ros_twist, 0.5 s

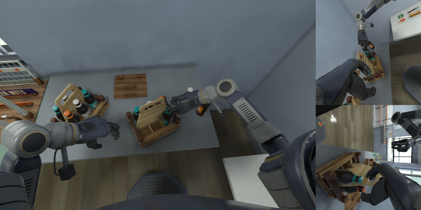R 444 -124 239, 57 36 -74, -53 85 0, 45, tips 15 17 125, 23 76 126, 7 77 126, -10 40 66, -22 39 60. L 273 152 333, -1 0 -100, -53 85 0, 42, tips 15 -18 124, 24 -75 125, 6 -75 125, -10 -41 66, -21 -40 60. Base. Head -6 60. Camera 99 -7 855, 49 -5 -87, -10 -99 0

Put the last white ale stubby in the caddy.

right_twist: {linear: {x: 0.072, y: -0.122, z: 0.014}, angular: {x: 0.03, y: -0.04, z: -0.40}}
right_gripper: {position: 0.045}
right_thumb: {thumb_x: 0.000, thumb_y: 0.000, thumb_z: 0.000}
right_index: {index_x: 0.000, index_y: 0.000, index_z: 0.000}
right_middle: {middle_x: 0.000, middle_y: 0.000, middle_z: 0.000}
right_ring: {ring_x: 0.000, ring_y: 0.000, ring_z: 0.000}
right_little: {little_x: 0.000, little_y: 0.000, little_z: 0.000}
left_twist: {linear: {x: 0.000, y: -0.001, z: 0.000}, angular: {x: 0.00, y: 0.00, z: 0.00}}
left_gripper: {position: 0.042}
left_thumb: {thumb_x: 0.000, thumb_y: 0.000, thumb_z: 0.000}
left_index: {index_x: 0.000, index_y: 0.000, index_z: 0.000}
left_middle: {middle_x: 0.000, middle_y: 0.000, middle_z: 0.000}
left_ring: {ring_x: 0.000, ring_y: 0.000, ring_z: 0.000}
left_little: {little_x: 0.000, little_y: 0.000, little_z: 0.000}
cmd_vel: {linear: {x: 0.000, y: 0.000}, angular: {z: 0.000}}
head: {pan: 0.00, tilt: 0.00}
